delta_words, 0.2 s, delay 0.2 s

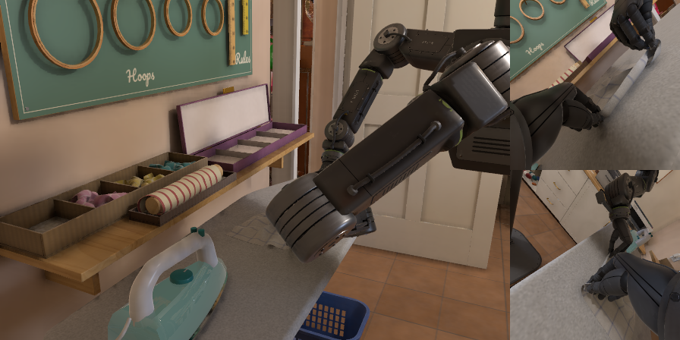R 189 445 1068, -9 100 1, -34 -2 -94, 0, tips 13 39 105, 18 44 106, 5 39 105, -10 38 103, -23 40 92. L 99 466 921, -27 91 33, 58 42 -69, 0, tips 14 -39 104, 18 -44 106, 3 -35 103, -11 -38 102, -23 -40 92. Base. Camera 1366, 0 30 95, 100 0 0

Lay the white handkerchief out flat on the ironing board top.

R right 1 up 1 away 1 tipaway 5 ccw 18t504530484i498480491m500491495r500500500l500500500 L right 0 tipaway 0t502473485i497520490m501503498r500500500l500500500
